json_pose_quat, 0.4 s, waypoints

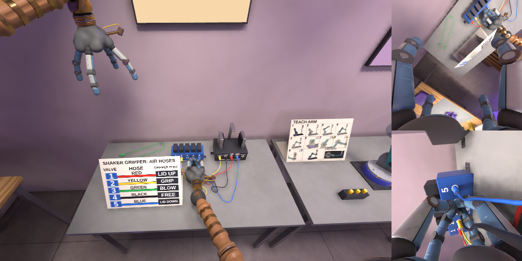R 767 -13 56, 98 5 -21, -17 77 -61, 4, tips 0 -9 173, 11 -5 174, 2 14 177, -10 -1 174. L 765 336 657, 0 0 -100, 0 -100 0, 195, tips 0 110 179, 110 0 179, 0 -110 179, -110 0 179. Base. Camera 120 0 964, 72 -3 -70, -4 -100 0
{"right": {"position": [0.767, -0.013, 0.056], "rotation": [0.599, -0.278, 0.725, -0.194], "gripper": 0.004, "thumb": [0.000, -0.009, 0.173], "index": [0.011, -0.005, 0.174], "middle": [0.002, 0.014, 0.177], "ring": [-0.010, -0.001, 0.174]}, "left": {"position": [0.765, 0.336, 0.657], "rotation": [0.000, 1.000, 0.000, -0.001], "gripper": 0.195, "thumb": [0.000, 0.110, 0.179], "index": [0.110, 0.000, 0.179], "middle": [0.000, -0.110, 0.179], "ring": [-0.110, 0.000, 0.179]}, "base": [0.000, 0.000, 0.000]}

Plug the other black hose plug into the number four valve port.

{"right": {"position": [0.773, -0.013, 0.056], "gripper": 0.000, "thumb": [0.000, 0.001, 0.167], "index": [-0.010, 0.000, 0.159], "middle": [0.000, -0.013, 0.158], "ring": [0.012, 0.000, 0.159]}}
